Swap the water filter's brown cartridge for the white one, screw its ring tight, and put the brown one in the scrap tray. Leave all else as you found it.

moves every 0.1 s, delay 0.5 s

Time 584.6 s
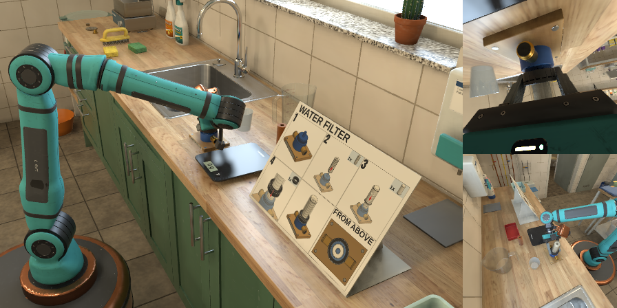C530 R480679608468557575408500461057

R501499501500518500500
R501499501500520500500
R501500501500520500500
R501499501500520500500
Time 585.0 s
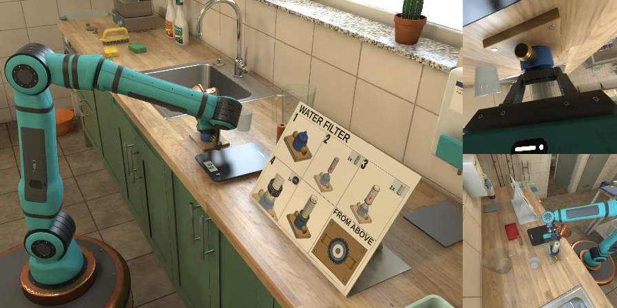C530 R481679608474557578405500469057

R501499501500520500500
R502499501500520500500
R502499500500520500500
R502499500500520500500
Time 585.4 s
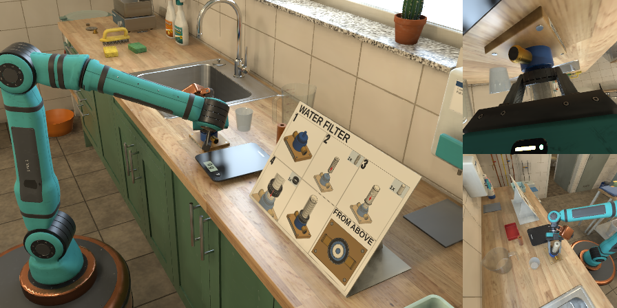C530 R481679608493557582400500491057

R502499500500520500500
R502499500500520500500
R502499500500520500500
R502499500500520500500
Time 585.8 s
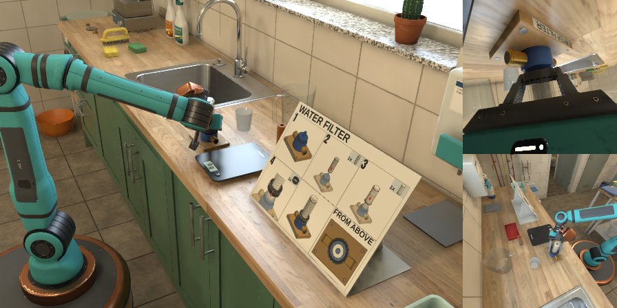C530 R482679608513557581401500516057

R502498500500520500500
R502498500500520500500
R502498500500520500500
R501499500499520500500
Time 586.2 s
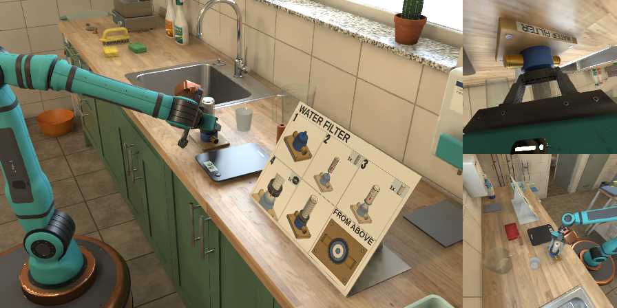C530 R483679608533557575409500540058

R501499500499519500500
R501499499500519500500
R500499499500517499500
R500499499500516499500
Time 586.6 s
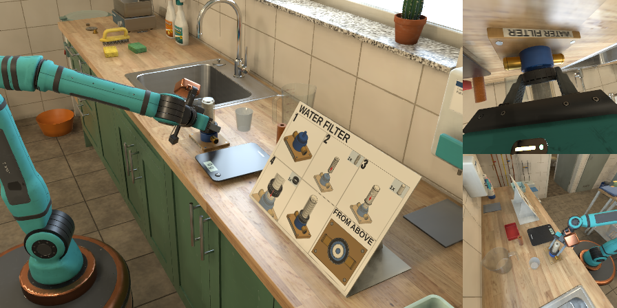C530 R484679608551557564422499562058

R500499500500513499500
R500499500500512500500
R500499500500510500500
R500499500500509500500
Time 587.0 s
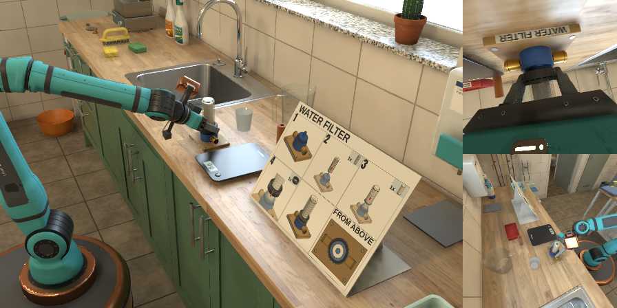C530 R484679607565558549440500580058

R500499500500508500500
R499499500500508500500
R499499500500507500500
R499499500500507500500
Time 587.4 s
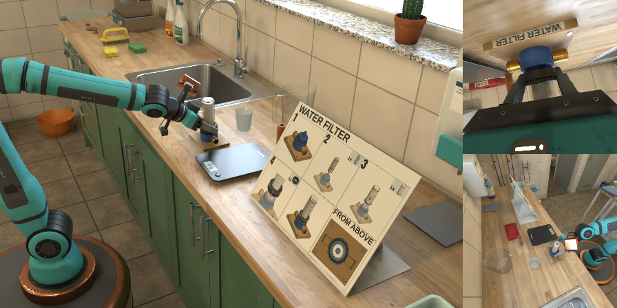C530 R485679607573558537455500589057

R500499500500507500500
R500499500500507500500
R500499499500507500500
R499499499500508500500
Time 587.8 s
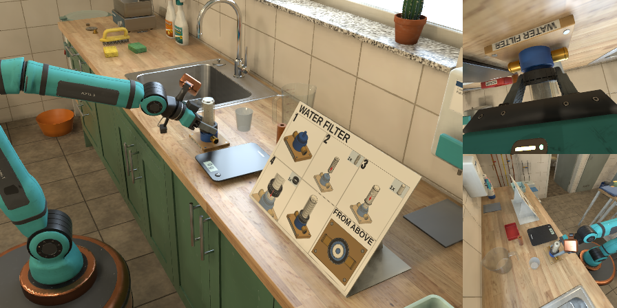C530 R485679606576558529465500594057

R499499499500508500500
R499499499500509500500
R499499499500510500500
R499499499500511500500
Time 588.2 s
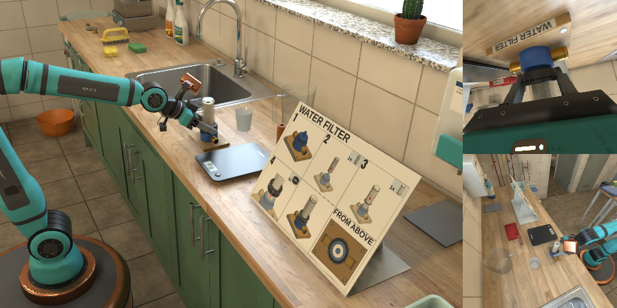C530 R485679606579557522473500596057

R499499499500513500500
R499499499500515500500
R499499499500517500500
R500498499500516500500
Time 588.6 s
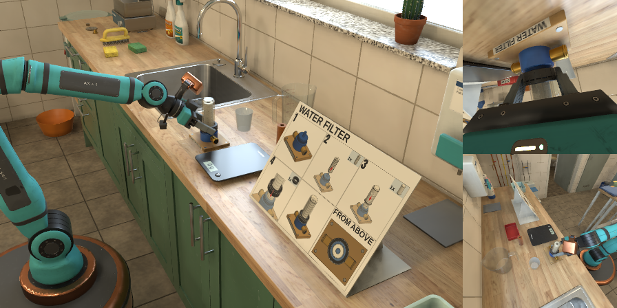C530 R485679606580557515482500598057

R500498499500515500500
R500498499500512500500
R499498500500508500500
R499498500500505500500
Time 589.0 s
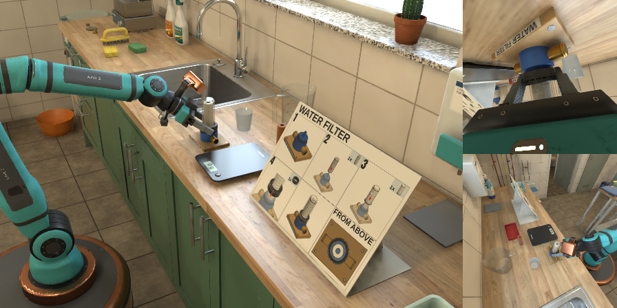C530 R485679605582557502498500600057

hold
hold
hold
R499498500500503500500
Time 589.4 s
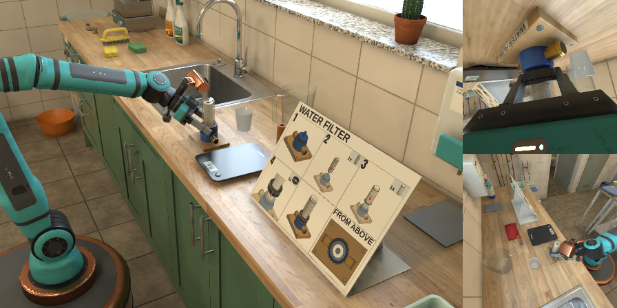C530 R485679604581557486518500598057

R500498499500505500500
R499498499500507500500
R499498499500509499500
R499498499500510500500
R499498499500510500500
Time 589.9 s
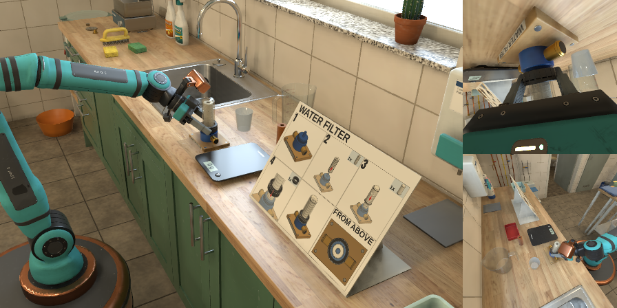C530 R485679604580557484520500598057

R500499499500510500500
R499499499500510500500
R499499499500509500500
R499499499500507500500
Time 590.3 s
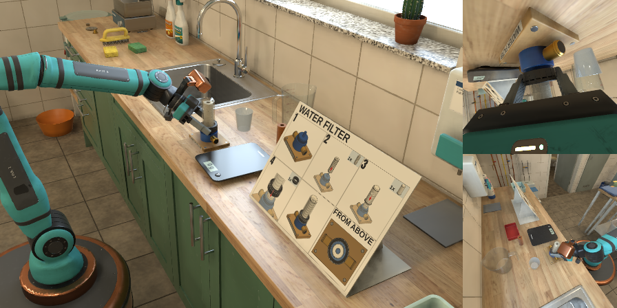C530 R485679604579557478527500596058

hold
hold
hold
R499499500500506500500
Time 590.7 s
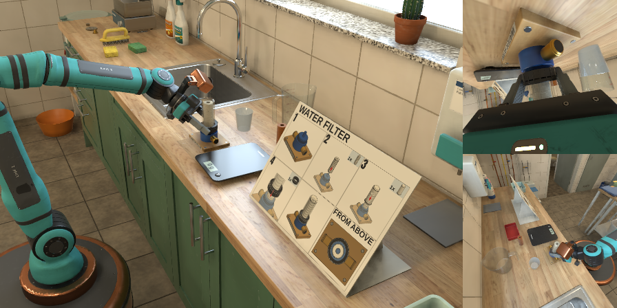C530 R485679604577557471536500593058

R498499499500508500500
R498499499500510500500
R497499499500511500500
R497499500500510500500
R497499500500510500500
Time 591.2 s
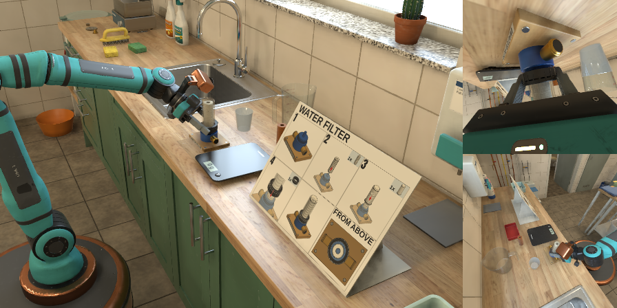C530 R485679604576557469538500593058

R498499500500508500500
R499499500500508500500
hold
hold
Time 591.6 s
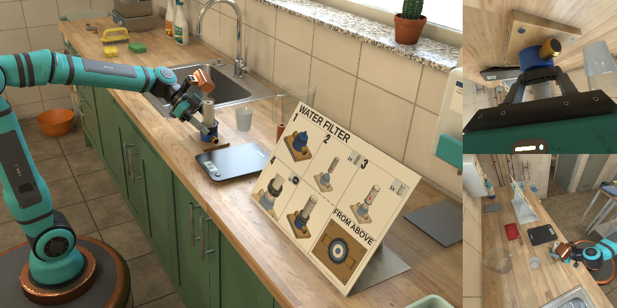C530 R485679603574557464544500590059

hold
R499498501500501500522
hold
hold
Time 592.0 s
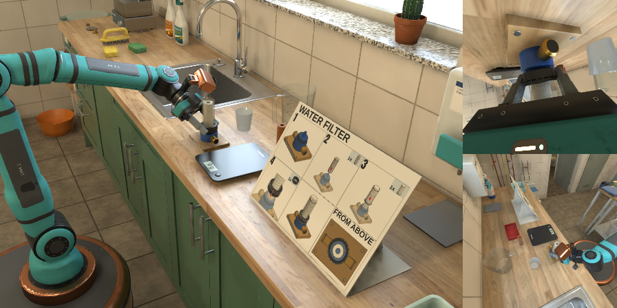C530 R485679603571557458552500586059

R499499499
hold
R497496500
R494492502
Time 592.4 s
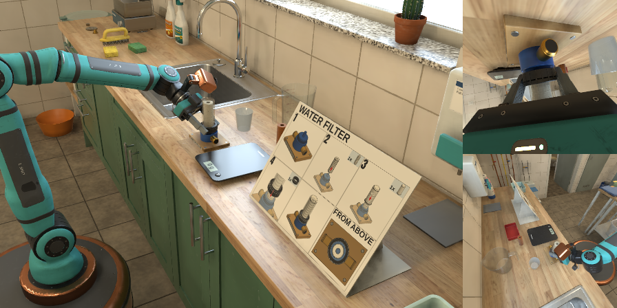C530 R485679603569557456554500584061

R490487504500500500504
R488483506
R489477506
R490473507500500500497
R492468507500499500500
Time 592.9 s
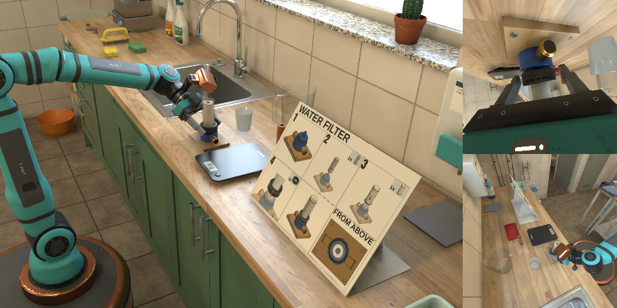C530 R485679604569557455554500584080

R492467507500497500500
R494468503500496500500
R495473500500496500500
R498482499
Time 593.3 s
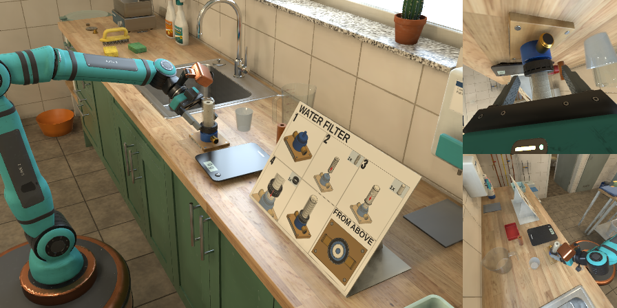C530 R481674606569557455554500584084

R499491499500499500503
hold
R499499499500500500497
hold
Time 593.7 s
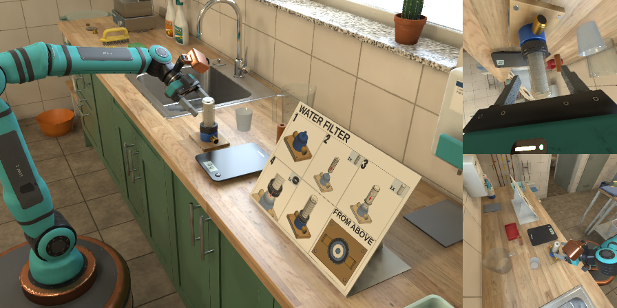C530 R478662608570557457552500585081

hold
hold
hold
hold
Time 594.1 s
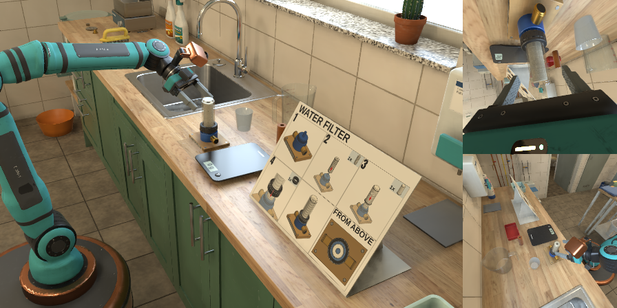C530 R478658608571557459550500587084

R500499499
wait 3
R501494498501497500503
R502487497500494500496
R504477495500490500500
R506472495500487499492
R511469494501484499500
R516471493501482500500
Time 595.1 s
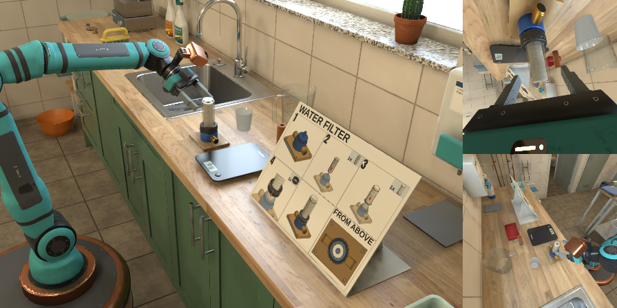C530 R478658608571557459550500587081

R520479492500480500500
R522488491500480500496
R524495490500480499500
R527498490500480499500
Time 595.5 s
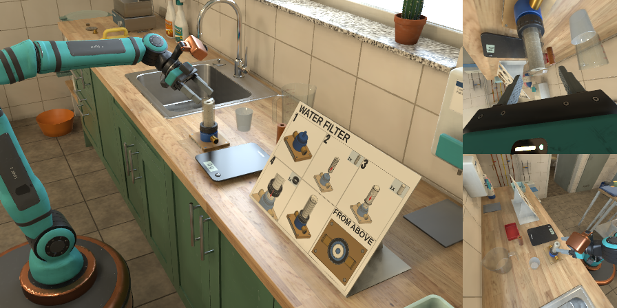C530 R480651606576557468538500592073

R528499489500481498500
R528499489500483498497
R525499489501485498500
R522500490501487498500
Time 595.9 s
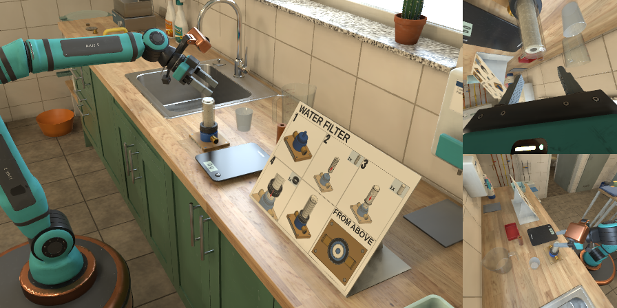C530 R488644604581558487515500599069

R521501490501488498500
R521501491500488498500
R521501491500489499500
R521501491500489499497
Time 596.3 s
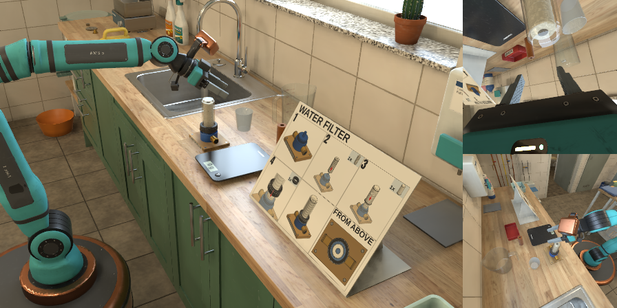C530 R497644601582557504495500600066

R521502491500489499500
R522502491500488498500
R524502490501487498500
R526506488501487498497
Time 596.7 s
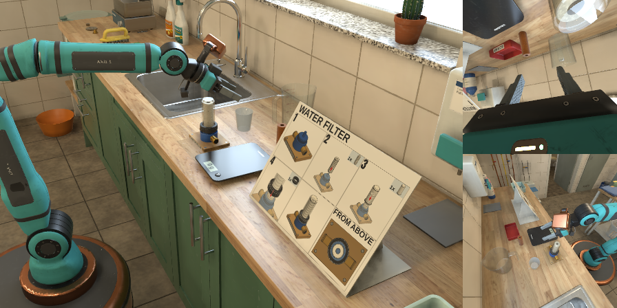C530 R506645597581555519477500597066

R528514487501487498507
R529523487501487498500
R527531489501487498500
R524536491501489498500
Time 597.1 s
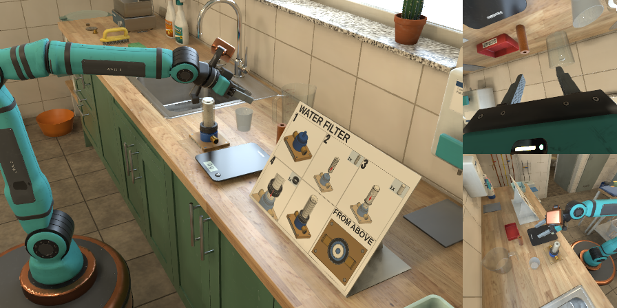C530 R515646594578554531463500593063

R519535493501491498500
R515532495500494499503
R511523495500496499500
R507515497500498500495
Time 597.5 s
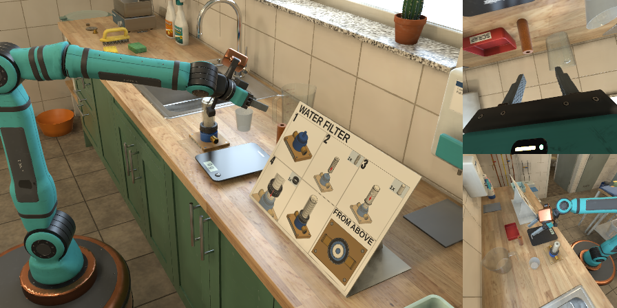C530 R525652589573552544449500586060

R503507498
hold
hold
hold
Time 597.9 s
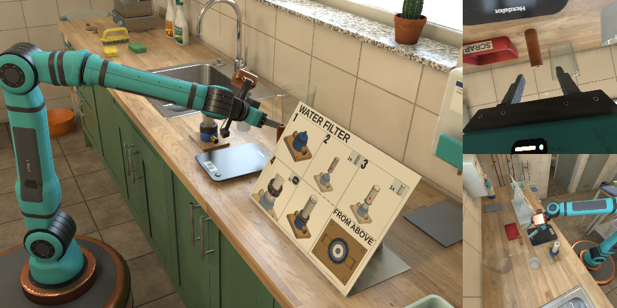C530 R533665586569550552440500580063

hold
hold
hold
hold
R498498501
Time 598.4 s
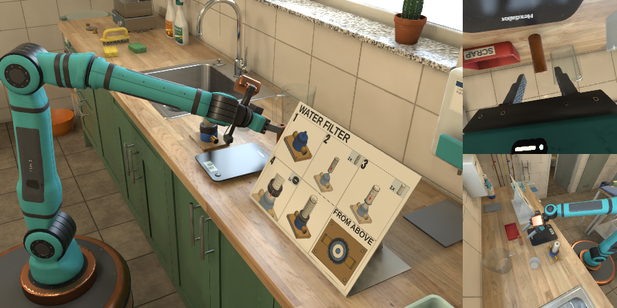C530 R534668586568550553439500579058

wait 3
R501502502
R504505504500500500503
R507508507
R510509509500500499493
R512511511
R514512512500500500497
R514511511
